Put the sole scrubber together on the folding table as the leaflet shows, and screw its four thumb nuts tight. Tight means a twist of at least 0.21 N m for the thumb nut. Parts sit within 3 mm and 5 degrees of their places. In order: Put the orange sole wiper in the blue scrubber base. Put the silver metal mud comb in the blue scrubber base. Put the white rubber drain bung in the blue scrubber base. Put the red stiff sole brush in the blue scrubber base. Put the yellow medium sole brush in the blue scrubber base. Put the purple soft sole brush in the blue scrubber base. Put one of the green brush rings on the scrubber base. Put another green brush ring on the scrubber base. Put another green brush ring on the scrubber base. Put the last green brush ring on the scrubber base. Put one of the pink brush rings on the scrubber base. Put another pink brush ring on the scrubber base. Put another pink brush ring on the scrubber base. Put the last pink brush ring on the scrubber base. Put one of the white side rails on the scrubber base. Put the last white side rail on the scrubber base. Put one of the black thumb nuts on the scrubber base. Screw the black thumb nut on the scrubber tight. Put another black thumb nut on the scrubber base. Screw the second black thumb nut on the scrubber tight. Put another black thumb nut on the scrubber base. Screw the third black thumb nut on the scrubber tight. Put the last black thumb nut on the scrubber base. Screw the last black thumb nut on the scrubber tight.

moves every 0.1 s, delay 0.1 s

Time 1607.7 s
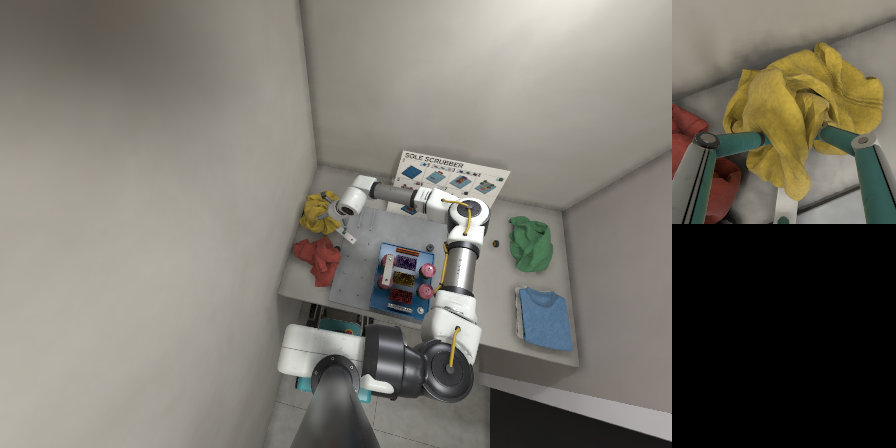C566 R487763377465590525587521545073t500495699i509510700m404555694e588663325

hold
Rm498504498
Rm497503496
Rm494505493
Rm493505493
R501501498503500504500
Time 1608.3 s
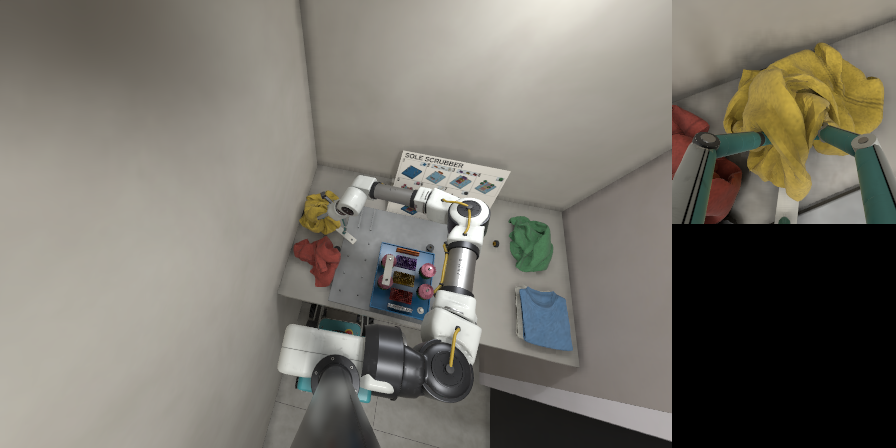C566 R487763377465590525587521545073t500495698i509510700m404556693e588663325

R502500497505500506500m495502498
R504499496506500508500m501497503
R504500496506500508500m506493507
R502502497505499507500m506493506
Rm506493506
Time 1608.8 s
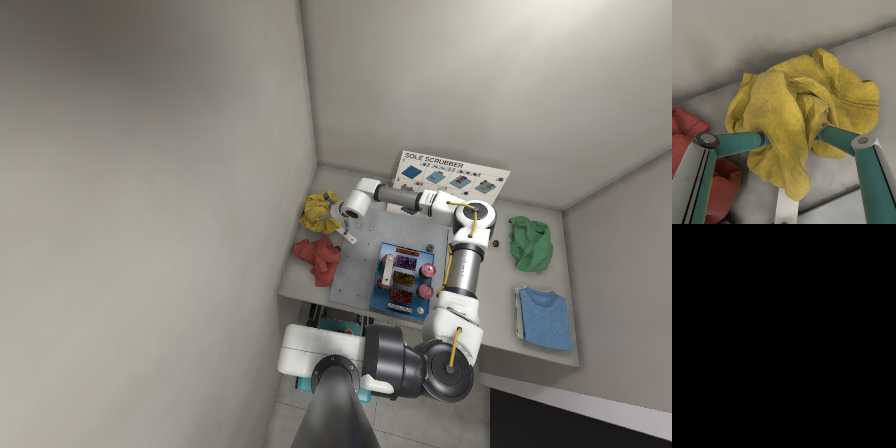C566 R488761377460587529586523546075t500495698i509510700m401557691e592663323

Rm508492507
Rm510493507
Rm511493506
Rm507497502
R497506500m501502498
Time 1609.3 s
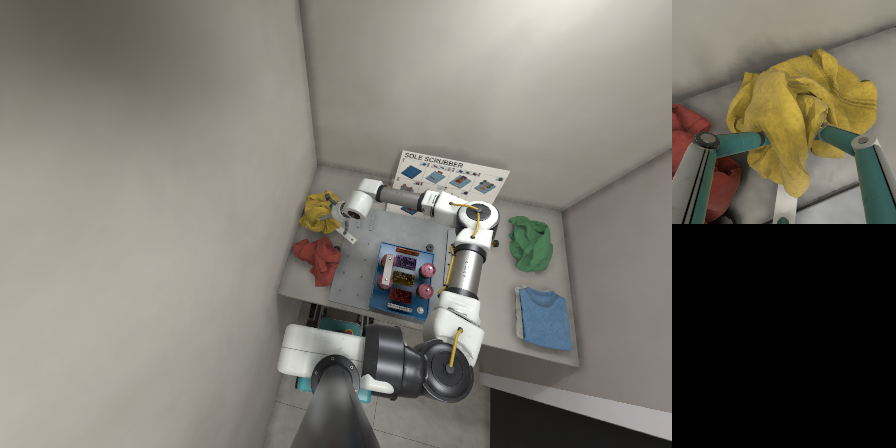C566 R488761377460587529585524547073t500495698i509510700m403555695e593663323

R497506500m497505495
Rm499504496
hold
Rm500503500
Rm507498506
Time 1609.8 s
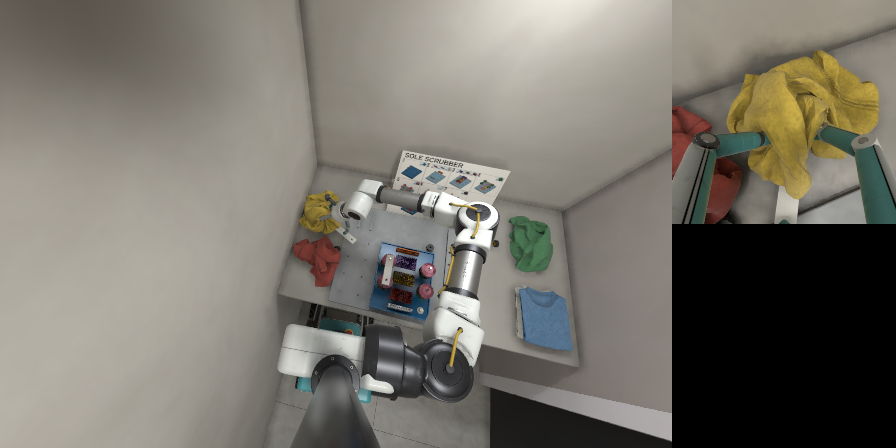C566 R488761377459586530585525547074t500495698i509510700m403557690e593663322

Rm508496507
hold
R498506501503500504500m507495506
Rm506495505
Rm505495505
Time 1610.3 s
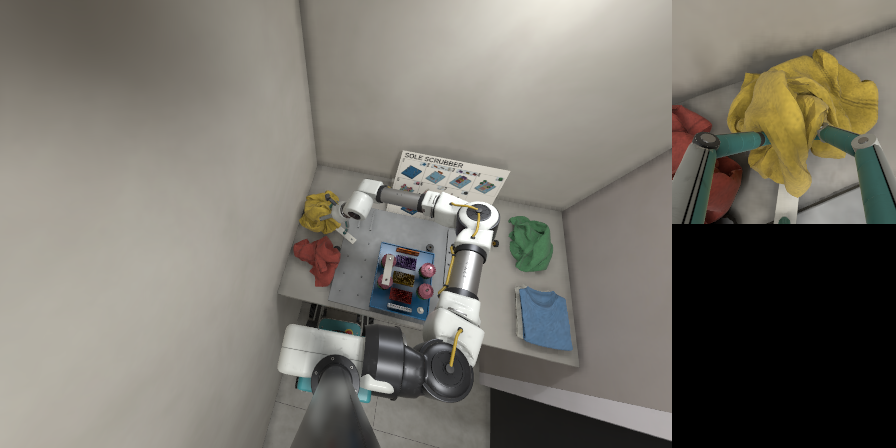C566 R488761377459586529585524547073t500495698i509510700m404556695e593663323

Rm505495503
Rm504496501
Rm496501496
Rm494503494
Rm496502495
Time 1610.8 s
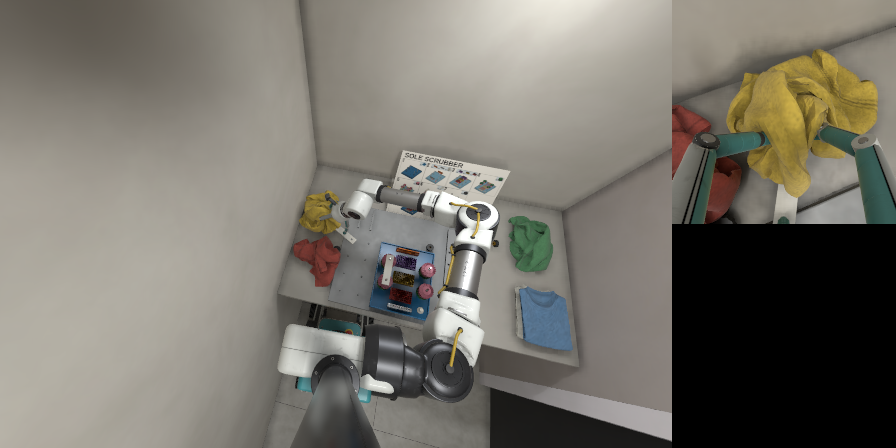C566 R488761377459586530585524547073t500495698i509510700m404555694e593663323

Rm498502497
Rm499501501
Rm508497507
hold
Rm508496506
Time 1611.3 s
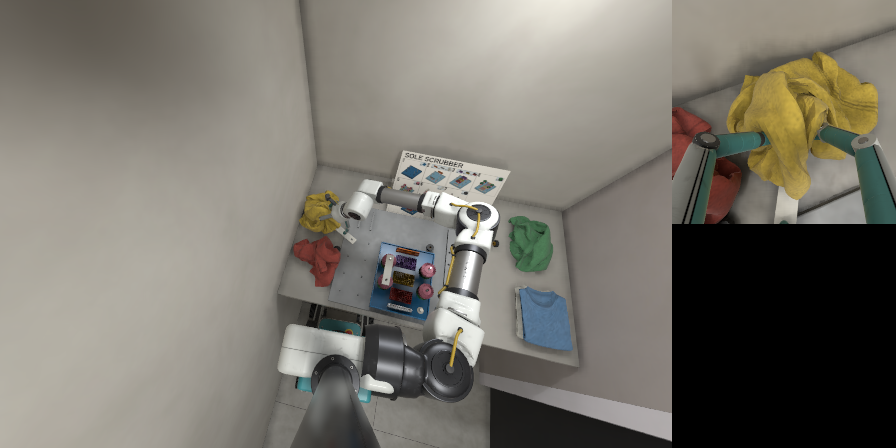C566 R488761377459586530585525547074t500495698i509510700m403556692e593663322

R498506500m508496506
hold
Rm507496505
Rm506496503
Rm502497500
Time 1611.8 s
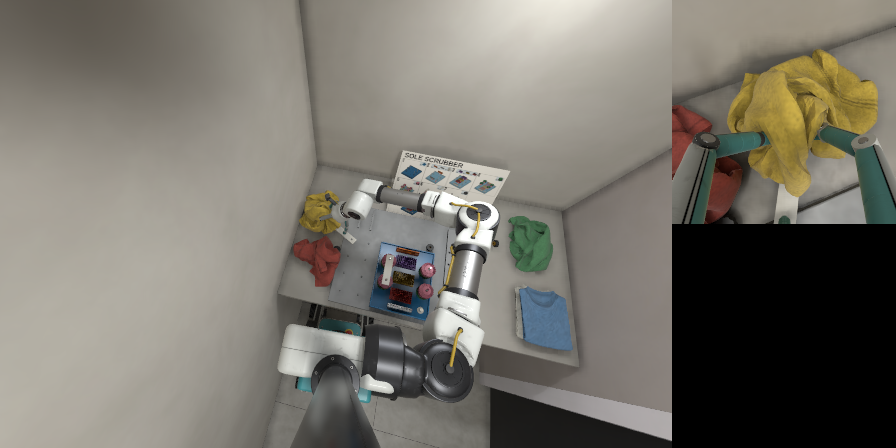C566 R488761377459587529585524547073t500495698i509510700m405556695e593663323

Rm495501495
R498505500504500506500m493502494
R499503500506500509500m495501495
R501501499507500511500m496501498
R503499498508500512500m499499501
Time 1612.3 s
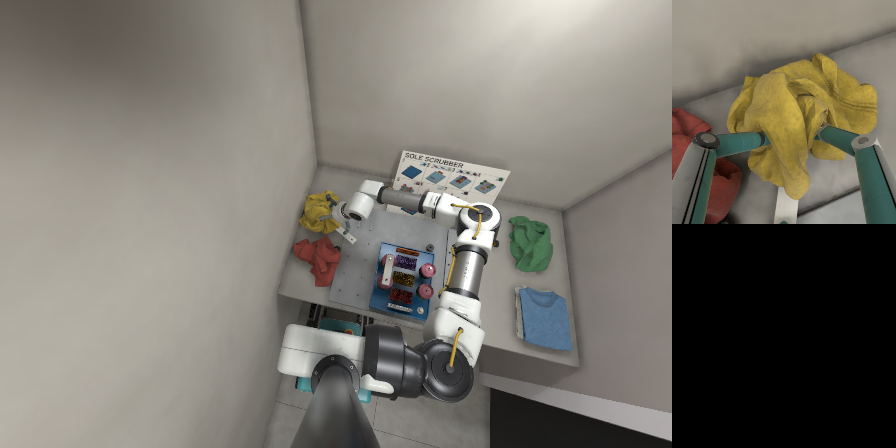C566 R488760377456584532584526547075t500495698i509510700m401556689e596664321

R502500498508500511500m507495507
Rm508496507
hold
Rm509498506
Rm511498506
